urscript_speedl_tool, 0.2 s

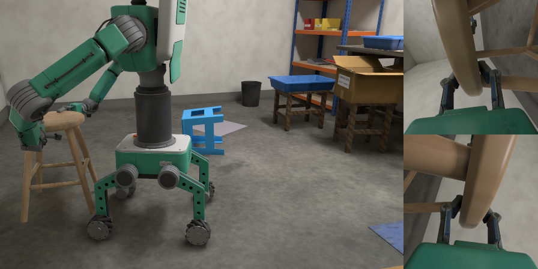R -717 450 1636, -40 1 -91, -2 -100 0, 32. L -714 447 1425, -27 2 96, 1 100 -2, 32. Base. Camera 922, 0 32 95, 100 0 0

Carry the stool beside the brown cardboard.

speedl(in_tool([-0.073, 0.034, 0.092, 0.00, 0.00, 0.00]), a=5) # right
rq_move(255) # right
speedl(in_tool([-0.116, -0.027, -0.021, 0.00, 0.00, 0.00]), a=5) # left
rq_move(255) # left
set_base([0.000, 0.000, 0.00])
